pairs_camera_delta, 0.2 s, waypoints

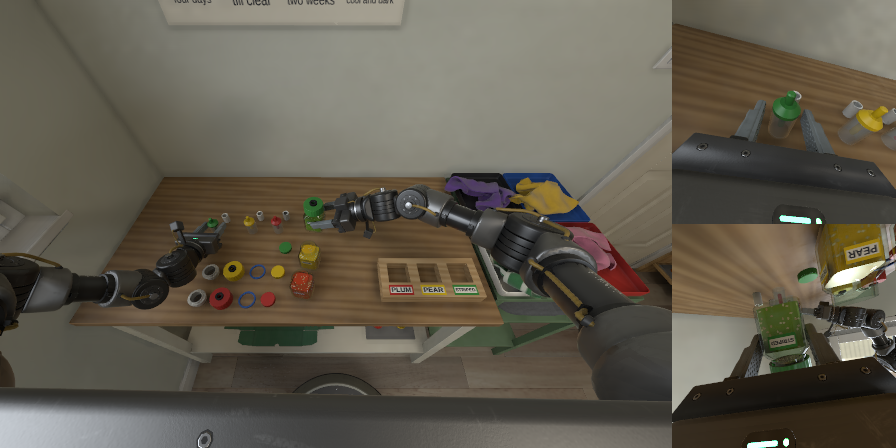R -53 -22 733, -88 12 46, -21 77 -60, 58. L -405 7 813, 4 -52 85, 100 2 -3, 50. Base. Camera 679, 0 -62 -79

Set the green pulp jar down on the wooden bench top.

R: position x=+0 y=+18 z=+22 rotation rx=+0.2 ry=+0.4 rz=+0.2 grip=-13 | L: position x=-1 y=+3 z=-40 rotation rx=-0.5 ry=+0.3 rz=-0.3 | base forward=+0 left=+0 turn_left=-0.1
